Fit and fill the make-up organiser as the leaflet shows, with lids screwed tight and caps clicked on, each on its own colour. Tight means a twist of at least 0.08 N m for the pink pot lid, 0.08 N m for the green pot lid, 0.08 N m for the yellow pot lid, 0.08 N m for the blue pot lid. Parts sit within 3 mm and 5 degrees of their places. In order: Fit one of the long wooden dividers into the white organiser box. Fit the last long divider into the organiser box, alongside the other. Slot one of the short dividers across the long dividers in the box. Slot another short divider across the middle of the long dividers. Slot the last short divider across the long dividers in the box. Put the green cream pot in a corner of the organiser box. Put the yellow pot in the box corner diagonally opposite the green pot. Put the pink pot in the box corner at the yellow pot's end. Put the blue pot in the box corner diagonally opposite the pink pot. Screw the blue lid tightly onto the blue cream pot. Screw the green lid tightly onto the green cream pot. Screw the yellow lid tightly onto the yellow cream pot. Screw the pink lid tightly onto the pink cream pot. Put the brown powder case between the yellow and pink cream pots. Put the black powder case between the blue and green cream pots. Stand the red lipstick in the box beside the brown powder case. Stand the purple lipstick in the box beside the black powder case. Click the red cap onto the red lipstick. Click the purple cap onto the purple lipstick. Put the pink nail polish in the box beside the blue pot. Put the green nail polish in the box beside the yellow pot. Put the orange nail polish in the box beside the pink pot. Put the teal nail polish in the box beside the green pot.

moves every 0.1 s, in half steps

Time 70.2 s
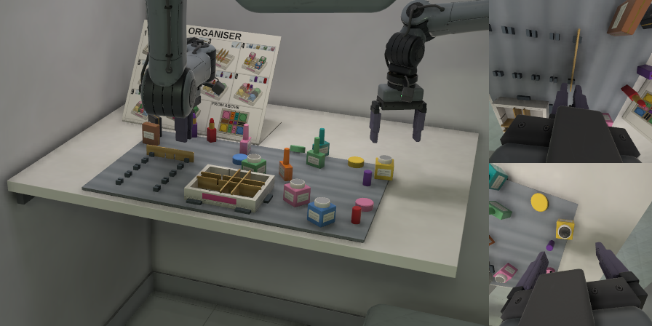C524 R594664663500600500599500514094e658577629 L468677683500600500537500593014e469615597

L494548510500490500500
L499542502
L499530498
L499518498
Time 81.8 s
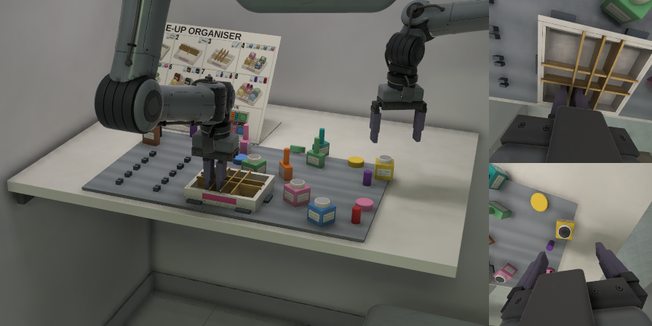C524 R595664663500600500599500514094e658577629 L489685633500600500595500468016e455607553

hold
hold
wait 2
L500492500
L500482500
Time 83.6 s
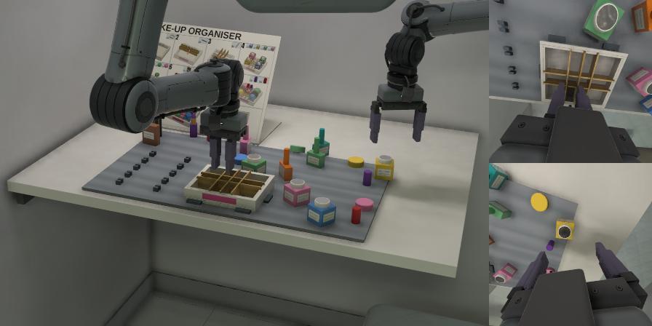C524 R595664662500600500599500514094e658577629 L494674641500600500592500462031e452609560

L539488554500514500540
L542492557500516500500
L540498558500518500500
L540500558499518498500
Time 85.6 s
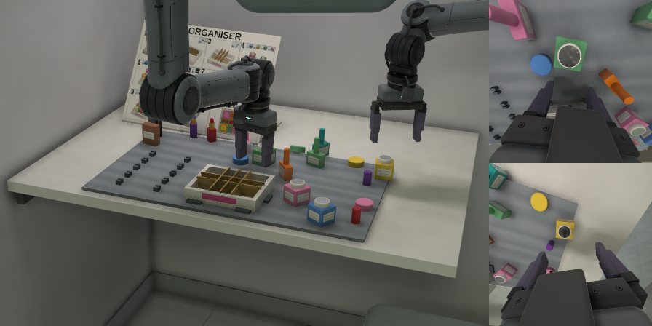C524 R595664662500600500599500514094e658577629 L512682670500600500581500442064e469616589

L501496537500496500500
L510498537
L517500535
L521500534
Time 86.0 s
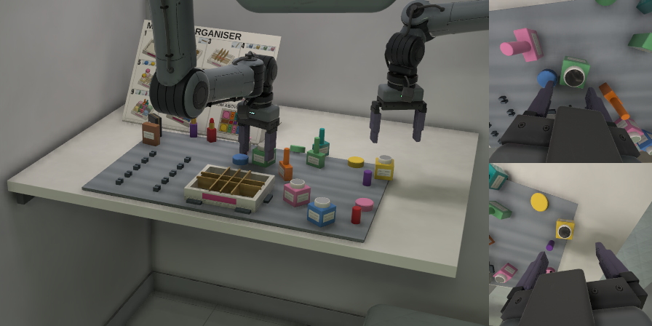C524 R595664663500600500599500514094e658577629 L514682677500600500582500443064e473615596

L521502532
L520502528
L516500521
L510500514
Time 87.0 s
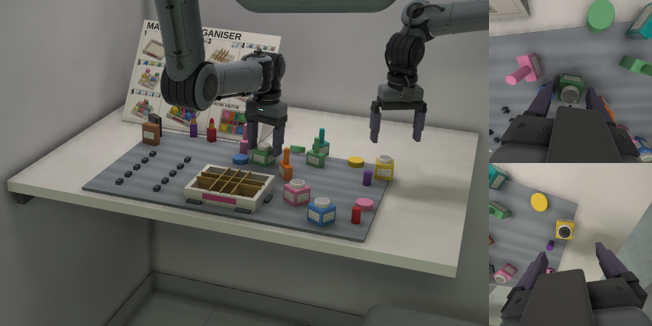C524 R595664662500600500599500514094e658577629 L519682684500600500582500443064e478614604

L500502500500500500460
L500502500500500500460
hold
L500500500500500500460
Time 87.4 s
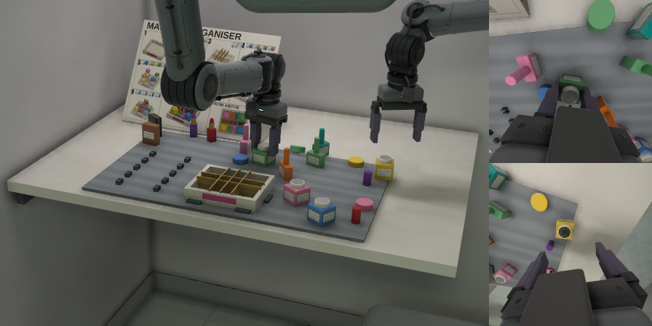C524 R595664662500600500599500514094e658577629 L519683684500600500582500443043e478614604

L500500500500500500490
L500500500500500500490
L500502500500500500490
hold
L500504500
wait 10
L499496498
L499488498
L500472500
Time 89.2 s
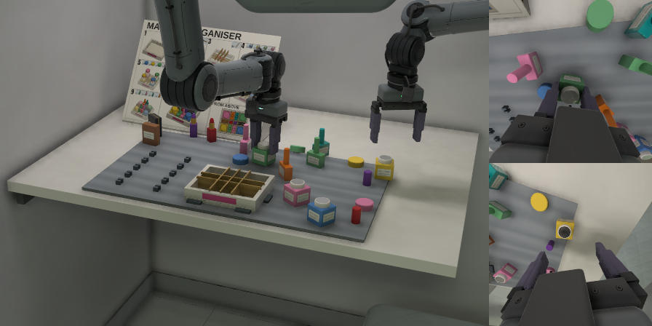C524 R595664662500600500599500514094e658577629 L519681684500600500582500443043e477614604

L500458500
L498446492
L497444480500498500500
L496460460500494500500
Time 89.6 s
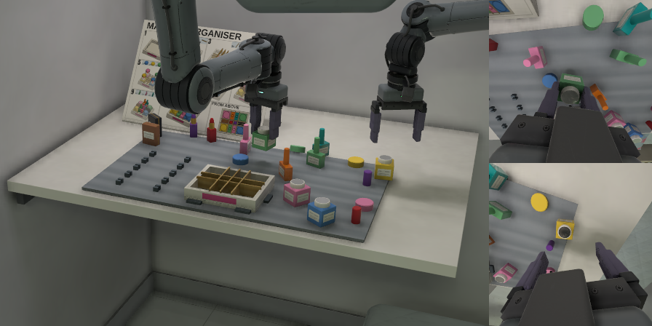C524 R595664663500600500599500514094e658577629 L518670681500600501583500444043e475614602

L493482442500490500500
L490496432500488500500
L490500430500486500500
L490502430498486501500
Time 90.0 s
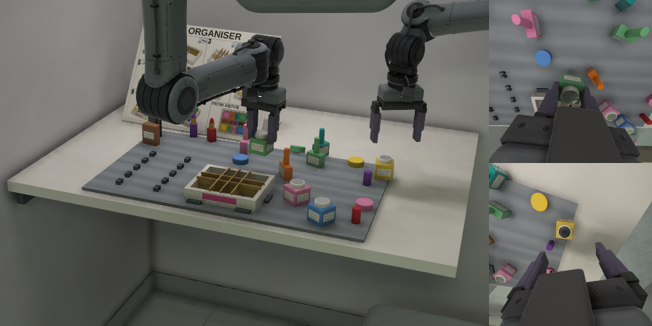C524 R595664662500600500599500514094e658577629 L516668666500600501588500452043e468616591

L492502432498486501500
L492502432500484500500
L490500432500484500500
L489500437499486498500
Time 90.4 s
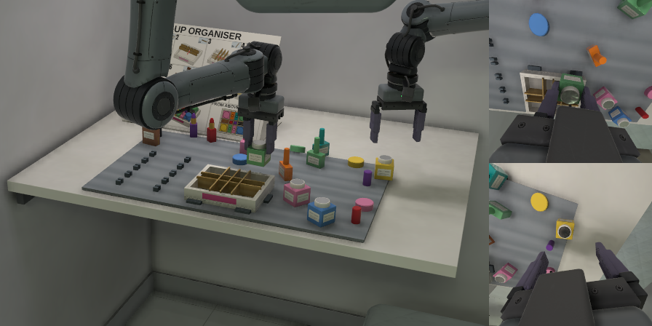C524 R595664662500600500599500514094e658577629 L514669651500600501593500462043e459615581

L491504444499490498500
L494512460498492501500
L496520478
L500520492500498500500
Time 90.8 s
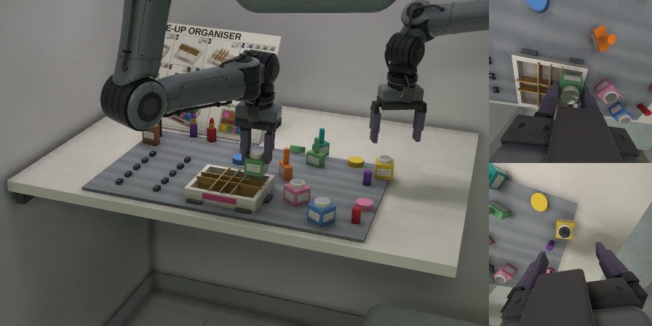C524 R595664663500600500599500514094e658577629 L513672644500600500594500467043e454613576

L501514498
L500508500
hold
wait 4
L501500502
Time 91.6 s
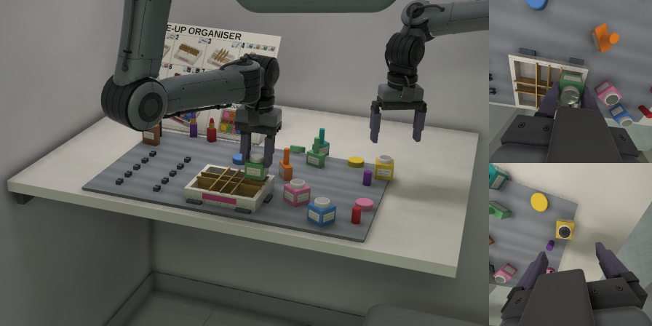C524 R595664663500600500599500514094e658577629 L513673643500600500594500467043e454613575

L501500504
L501502504
L501504504
L501508502500498500500
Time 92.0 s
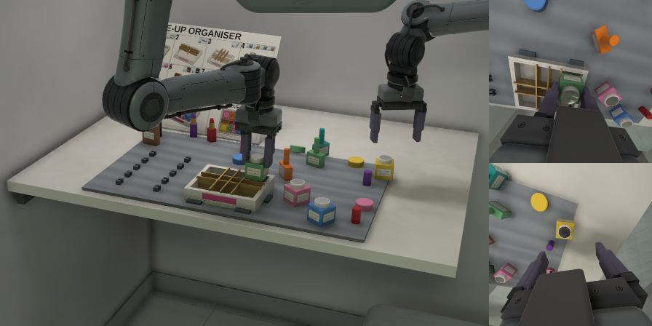C524 R595664663500600500599500514094e658577629 L513674644500600500594500467043e455613575

L500510500
L501510498
L502510499
L500510500
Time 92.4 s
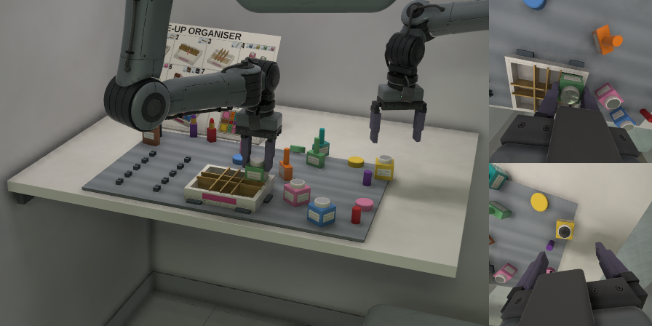C524 R595664662500600500599500514094e658577629 L513676644500600500595500468043e455614575

L500510500
L500510500
L500512500
L500512500
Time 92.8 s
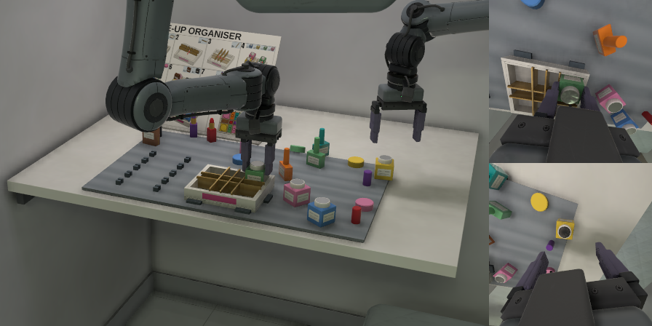C524 R595664663500600500599500514094e658577629 L513679644500600500595500468043e456614575

L500510500
L500508500
L500506500
L500504500
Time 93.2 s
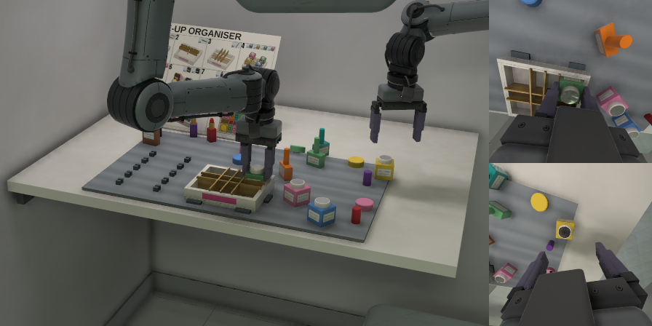C524 R595664663500600500599500514094e658577629 L513681644500600500595500468043e457614575

L500504500
L500504500
L500500500
hold
hold
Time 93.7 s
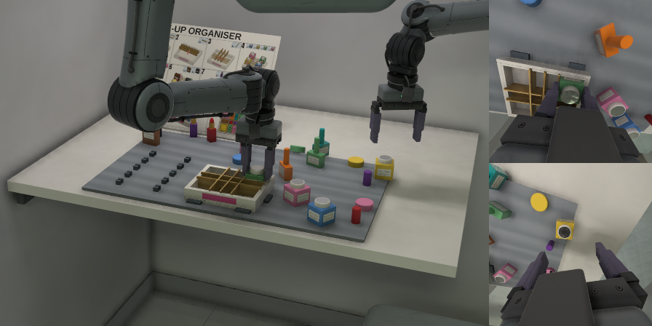C524 R595664663500600500599500514094e658577629 L513681644500600500595500468043e457614575

hold
hold
hold
L500500500500500500517
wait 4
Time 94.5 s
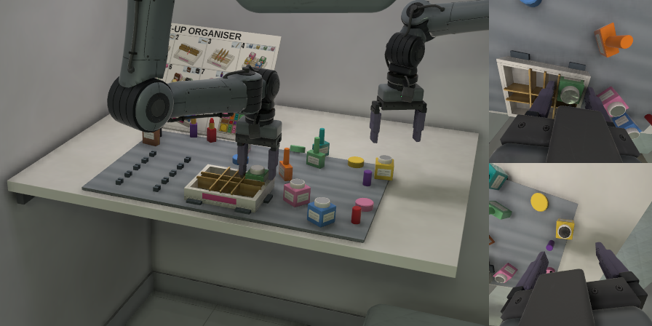C524 R595664663500600500599500514094e658577629 L513681644500600500595500468060e457614575

hold
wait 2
R499502502500502500472 L500488500500500500506
R499506504500506500500e500498508 L500474500500502500500
R496510507500510500500 L497456503
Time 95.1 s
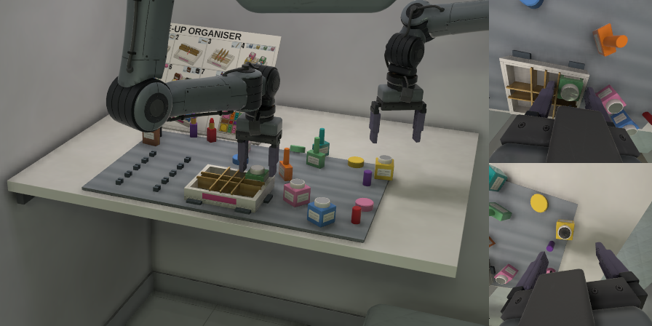C524 R594665663500600500599500512094e658577630 L513678644500600500595500468060e456614575

R494514510500512500500e494502510 L489440507
R492516510500516500500 L467446523500502500500
R494518510500518500500 L444460540500504500500
R493520512500518500500 L431472545498506501500
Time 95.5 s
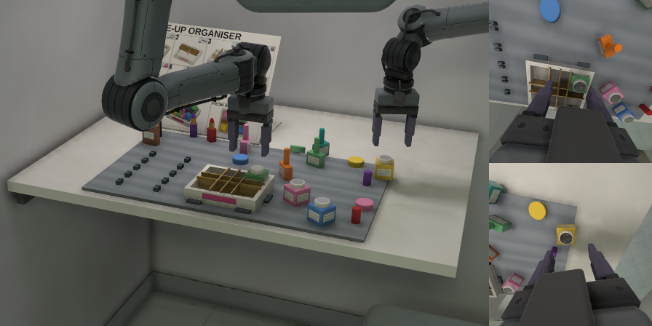C524 R593668665500600499600500501066e656579632 L506667649501600501594500466066e455613575

R493520512500518500500 L428476548500506500500
R493520514500518500500 L426482551501504502500
R493524512500516500500 L426486551501504502500
R494526510500512500500 L429492552500504500500
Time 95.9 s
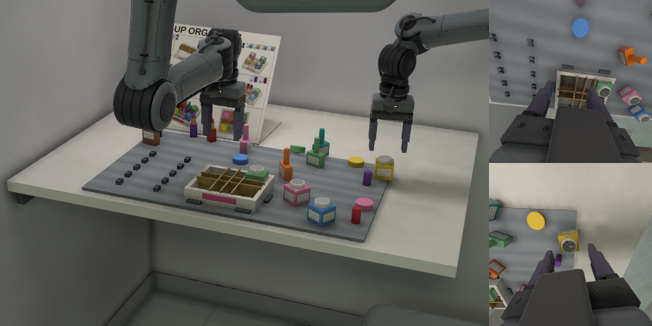C524 R592673668500600499599500488066e653582632 L491663660500600500593500462066e460614575

R497528505500508500500 L429496554500506500500
R501528502 L429498554501506502500
R501528502 L428500554501504502500
R500524500 L429500554501504502500
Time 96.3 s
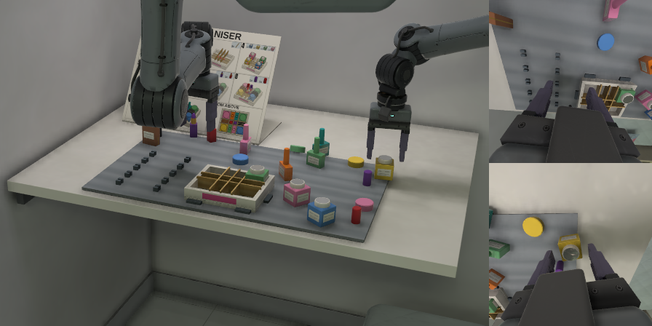C524 R591678669500600499599500484066e651585631 L477662670501600500591499459066e465615582

R500520500 L432500555501506502500
R500514500 L430500556500506500500
R500508500 L428500554500506500500
R500504500 L429500554
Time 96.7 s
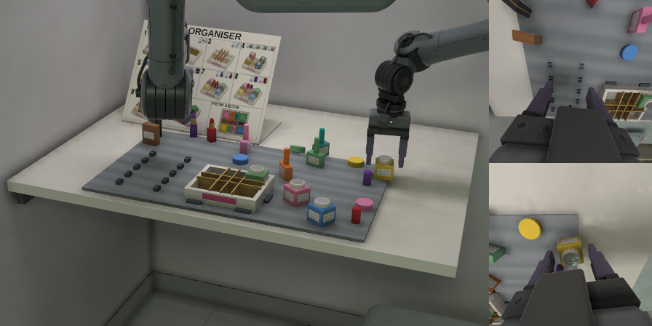C524 R591682669500600499599500484066e650586631 L461662682501600500589499455066e467615594

L431502553501504502500
L440500545501504502500
L450498536501504502500
L465498524
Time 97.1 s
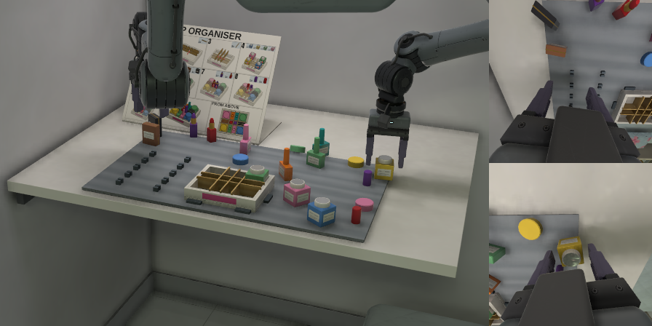C524 R591683669500600499599500484066e650586631 L447662693500600500588500452066e464614605

L479498516500502500500
L489500507
hold
hold
